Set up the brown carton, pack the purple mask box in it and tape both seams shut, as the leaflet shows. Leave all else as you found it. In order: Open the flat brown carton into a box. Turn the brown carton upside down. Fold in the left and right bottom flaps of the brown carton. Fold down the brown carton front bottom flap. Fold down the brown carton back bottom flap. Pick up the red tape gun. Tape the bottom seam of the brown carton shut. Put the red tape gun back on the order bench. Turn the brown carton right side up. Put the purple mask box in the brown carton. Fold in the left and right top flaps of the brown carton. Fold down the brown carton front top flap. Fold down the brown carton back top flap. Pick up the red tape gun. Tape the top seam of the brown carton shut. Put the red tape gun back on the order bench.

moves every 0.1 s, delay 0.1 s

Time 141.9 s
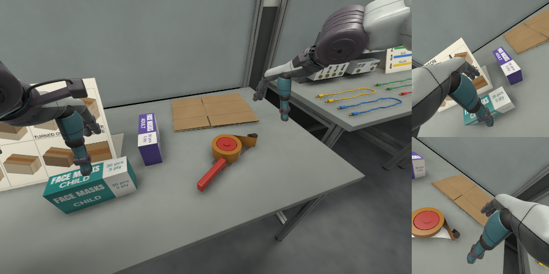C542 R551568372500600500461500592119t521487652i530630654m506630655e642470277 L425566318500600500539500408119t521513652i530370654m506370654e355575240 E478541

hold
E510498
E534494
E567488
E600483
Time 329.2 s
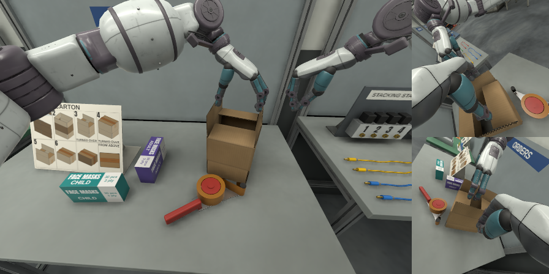C539 R569555363499600500418500557000t519559650i528568655m506562653e656537266 L521556368500600500404500529119t522517649i529358644m504363648e405524321 E500538

Lt502512489i500495495m501492493
hold
Lt501502497
hold
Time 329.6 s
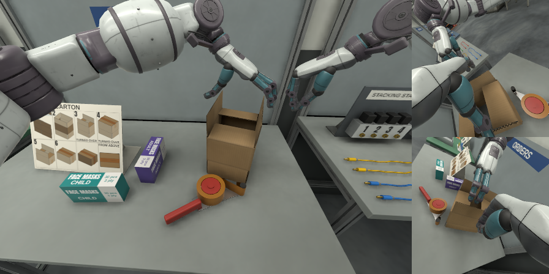C539 R569555363499600500418500557000t519559650i528568655m506562653e656537266 L521556368500600500404500529119t521543632i530342631m506342633e405525321 E500538

L500502500
L500504499
L500506499
L500506500
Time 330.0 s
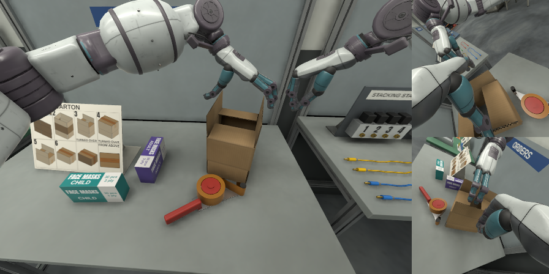C539 R569555363499600500418500557000t519559650i528568655m506562653e656537266 L521557368500600500404500529119t521544631i530341630m506339632e405525321 E500538

L500506500
L499506499
L499506499
L499506500e498499499
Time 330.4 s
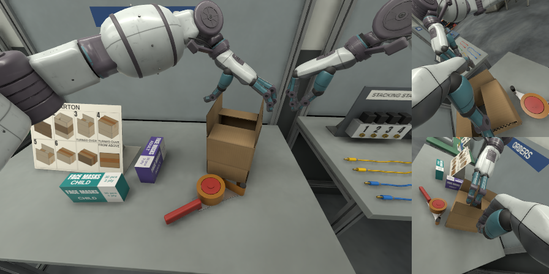C539 R569555363499600500418500557000t519559650i528568655m506562653e656537265 L521560368500600500404500529119t521544631i530341630m506339632e404527321 E500538

L500506499
L500505499
L500507499
L500505500
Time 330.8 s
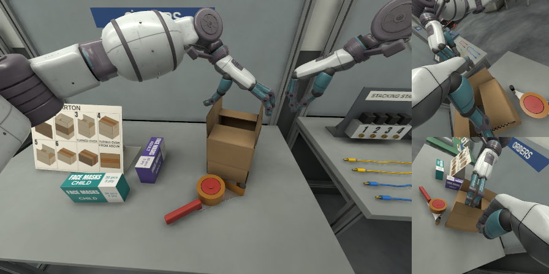C539 R569556364499600500418500557000t519559650i528568655m506562653e656537266 L521563368500600500404500529119t521544631i530341630m506339632e404528321 E500538

L499506499
L499506499
R500500500 L499506499
L500505499
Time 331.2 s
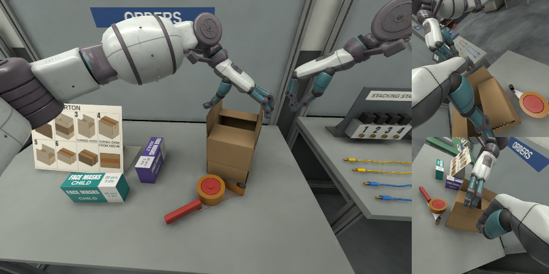C539 R569556364499600500418500557000t519559650i528568655m506562653e656537266 L520566367500600500404500529119t521544631i530341630m506339632e403529321 E500538

L500505500
L500505500
L500505500
L500504500
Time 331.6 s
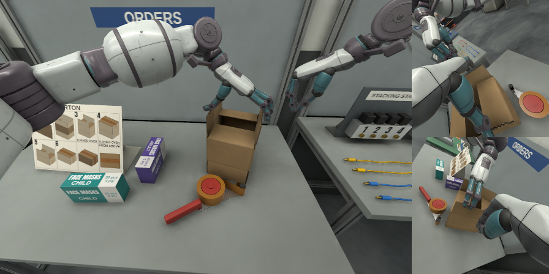C539 R569556364499600500418500557000t519559650i528568655m506562653e656537265 L520568367500600500404500529119t521544631i530341630m506339632e403531321 E500538

L500504500
L500503500
hold
Lt501501499
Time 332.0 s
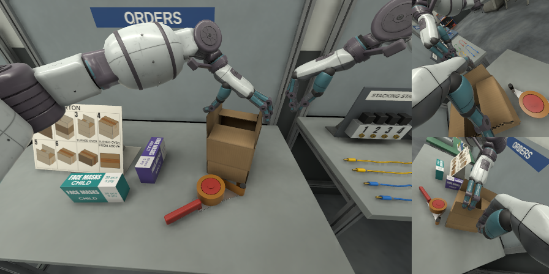C539 R569556364499600500418500557000t519559650i528568655m506562653e656537266 L520569367500600500404500529119t521544630i530341630m506339632e402532321 E500538

hold
hold
Lt501501499
hold
L499501501
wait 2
Lt500501499
hold
Lt500499500i500501501m500502501
Lt500499501i500500501m500501501
Lt500496503i500503502m500502501
Lt500492507i500506504m500504502
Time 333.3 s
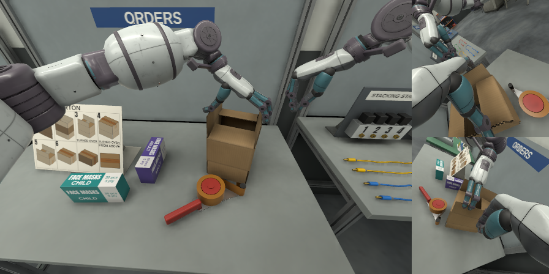C539 R569556364499600500418500557000t519559650i528568655m506562653e656537266 L520569367500600500404500529119t521544630i530341631m506341632e402532321 E500538

Lt500489507i500508504m500505502
Lt500493505i500504503m500503502
Lt500497502m500501502
L500501500t500501499i500499500
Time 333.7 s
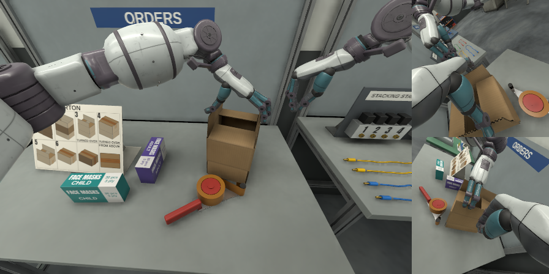C539 R569556364499600500418500557000t519559650i528568655m506562653e656537266 L520569367500600500404500529119t521538635i530346635m506345635e402531321 E500538

L500500501t501500500i500500501
L500499501m500501501
L501498500t500498502i500501501
L501498500t500497502
L500498500i500502501m500501501
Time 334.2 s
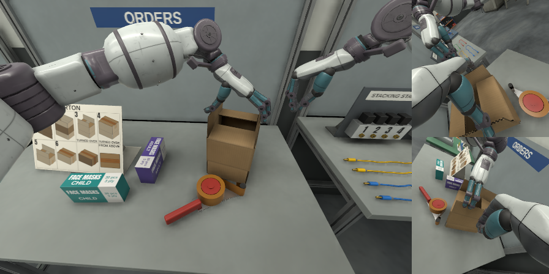C539 R569556364499600500418500557000t519559650i528568655m506562653e656537266 L520569367500600500404500529119t522538635i530346635m506345636e403531321 E500538

L500498500t500497502i500502502m500501501
L500498500
L500498500m500501501
Lm500501501
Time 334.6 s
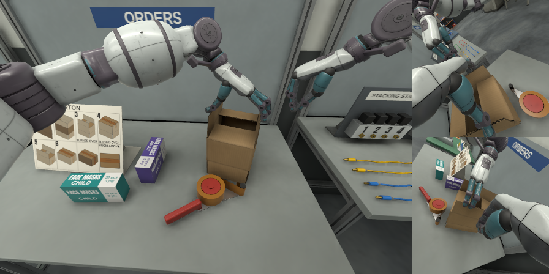C539 R569556364499600500418500557000t519559650i528568655m506562653e656537266 L520568367500600500404500529119t522536636i530347636m506346637e403531321 E500538

L500499500t500499501i500502501
L500499500t500499501m500501501
hold
hold
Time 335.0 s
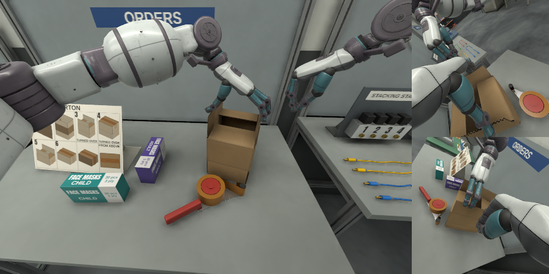C539 R569556364499600500418500557000t519559650i528568655m506562653e656537266 L520567367500600500404500529119t522535637i530348637m506347638e403531321 E500538

L500501500t500499501
Lm500501500
hold
Li500501501
hold
hold
hold
hold
Lm500501501
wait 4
L500503500
L500504500e499498500
Re500499500 L499505500
L499505500
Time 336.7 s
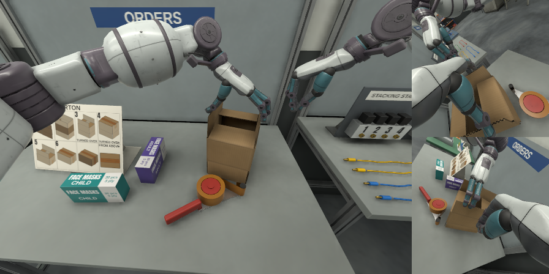C539 R570556364499600500418500557000t519559650i528568655m506562653e656537266 L520567367501600500404500529119t522535638i530349638m506348639e403530321 E500538

L500506500t500498502
L500508500
L500507501
L500508501
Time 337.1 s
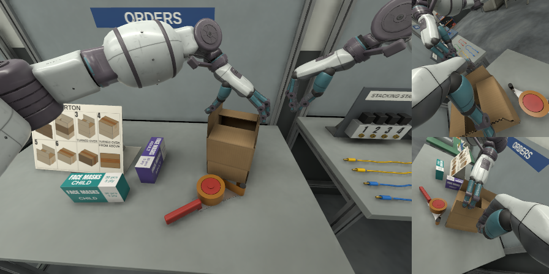C539 R569556364499600500418500557000t519559650i528568655m506562653e656537266 L520568367500600501404499529119t521536638i530349638m506348639e403530321 E500538

L500509501
L500508501
L500507501t501496502
hold
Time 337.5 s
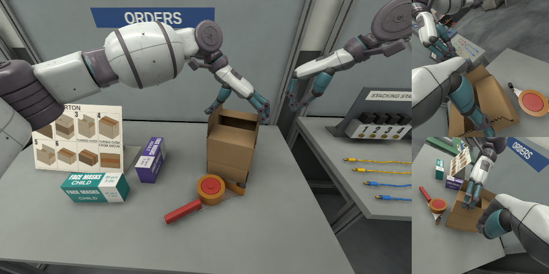C539 R569556364499600500418500557000t519559650i528568655m506562653e656537266 L520570368499600501404498529119t521537637i530349638m506348639e403530321 E500538

hold
L500501501500500500500t501495503
hold
hold
hold
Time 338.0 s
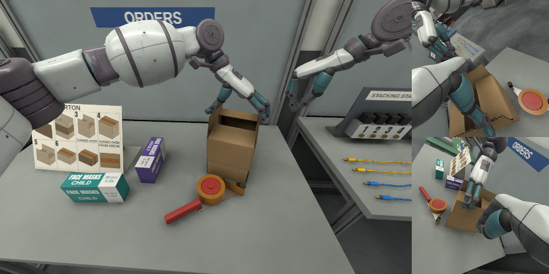C539 R569556364499600500418500557000t519559650i528568655m506562653e656537265 L520569367497600502404497529119t522535638i530349638m506348639e403529321 E500538

hold
hold
R499503498501499503500 L500500500498500498500t500498501
R497505495502497505500 L500499501498501496500t500499500i500501500
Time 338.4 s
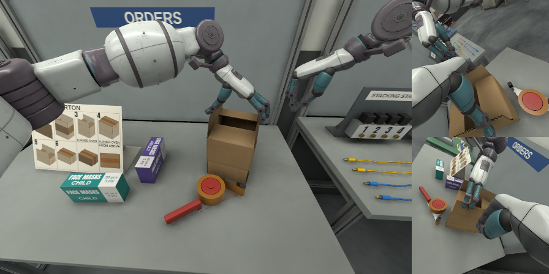C539 R569556364499600500418499557000t519559650i528568655m506562653e656537266 L520569367498600501404497529119t522535638i530349638m506348639e403530321 E500538

R497506494503497506500 L500495501t500500499i500499500m500499500
R497506495503497506500 L500491500t500500499i500499499m500499499
R497506495503497507500 L500485500499500499500t500501498i500498498m500498498
R497506494503496507500 L500480500t499502499i500501502m500502502
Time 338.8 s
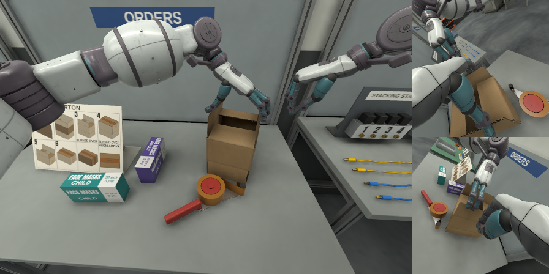C539 R567558361491599504415490552000t519559650i528568655m506562653e658539261 L520567367501600500405501530119t522536637i530348637m506347639e403530321 E500538

R497506494503497506500 L500479500i500505505m500506505e502489500
R496506494503497506500 L500481500t499502499i500509508m500509508
R496506494503497507500 L497489504i500511508m500511508
R497506495503497507500 L495495508i500511508m500511508
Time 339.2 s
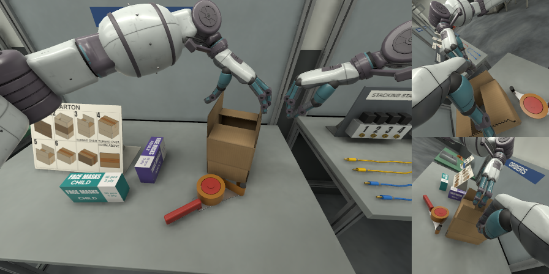C539 R566560359482598507415481548000t519559650i528568655m506562653e660541256 L520559367501600499405501530119t521537636i530352642m506352643e403526321 E500538

R497507495503496507500 L493500510i500511507m500511507
R497507495503496506500 L493500511i500511507m500511507
R496506494503497506500 L493500511i500511505m500511504e501498500
R496506494503497507500 L493500510i500511504m500512502
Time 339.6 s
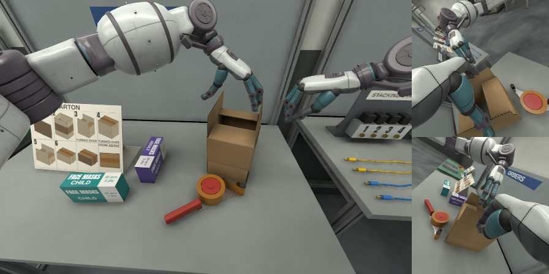C539 R564562357473596510414471543000t519559650i528568655m506562653e662543251 L517557371501600499404501530119t521538635i530365651m506366653e404526321 E500538

R496506494503497507500 L493499510i500511502m500511500
R497507494503497506500 L493501511i500509501m500511500
R496506495503496506500 L493500511t500501499i500508500m500511500
R496507495503496507500 L493500511i500508500m500511500
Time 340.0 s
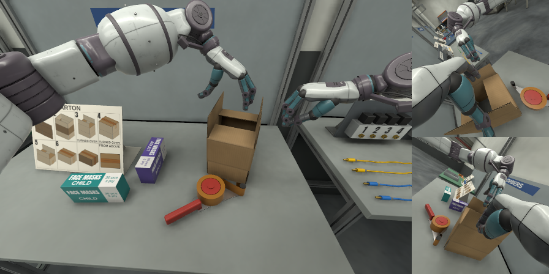C539 R562566355463592514416460537000t519559650i528568655m506562653e664545247 L514558376501600499404501530119t521539635i530381655m506382654e404527321 E500538

R496507495503497507500 L493500510i500510500m500511500
R497506495502497506500 L493499510i500510500m500511500
R497506495502497506500 L493500510i500510500m500511500e501497500
R496506495503497506500 L493500511i500510500m500511500
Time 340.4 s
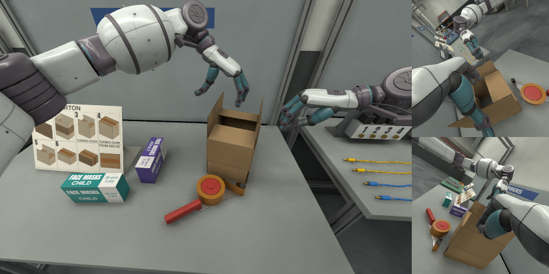C539 R560568353455588515418452532000t519559650i528568655m506562653e664547244 L511558380501600499405502530119t521540634i529391655m506394654e405528322 E500538

R496507495503496507500 L493500511i500510500m500511500
R495506496503496506500 L493499510t501501499i500511500m500511500
R493505499502498504500 L493500510i500511500m500505500
R490503502 L494500509t500501499i500506499m500505500
